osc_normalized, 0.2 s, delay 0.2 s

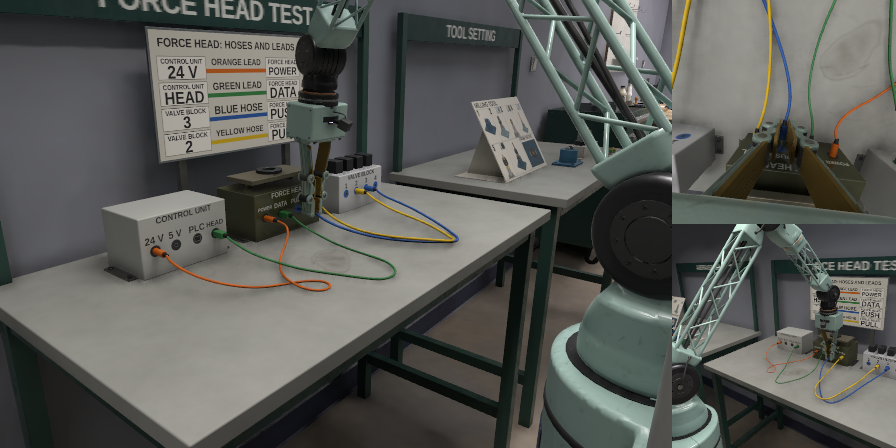R 767 -193 918, 9 0 -100, 0 100 0, 13. Camera -18 689 1234, 60 -74 -29, -78 -63 0

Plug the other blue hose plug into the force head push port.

[0.028, -0.005, 0.002, 0.000, 0.000, 0.000, 1.00]
